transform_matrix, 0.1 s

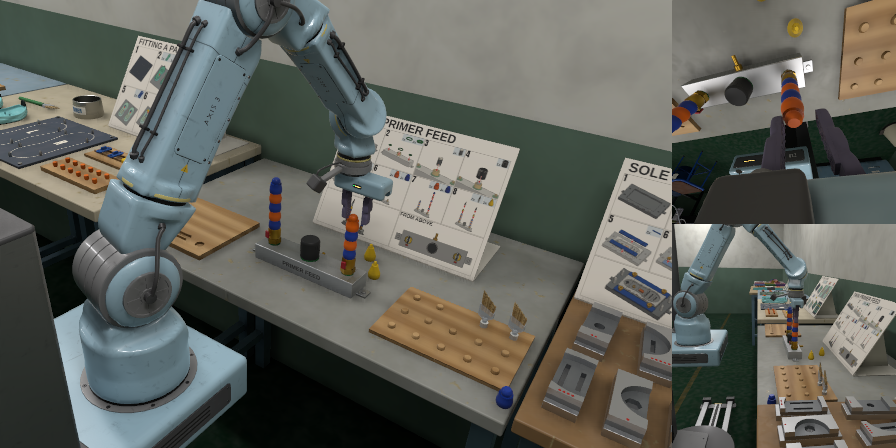R 502 -88 173, 0 0 -100, -1 -100 0, 32. Base. Camera -341 -562 662, 76 45 -47, 54 -84 7
matrix: 1.000 -0.008 0.002 0.502 -0.008 -1.000 0.003 -0.088 0.002 -0.003 -1.000 0.173; gripper: 0.032
base: 0.000 0.000 0.000

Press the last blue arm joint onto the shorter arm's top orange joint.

matrix: 1.000 -0.007 0.002 0.501 -0.007 -1.000 0.002 -0.087 0.002 -0.002 -1.000 0.178
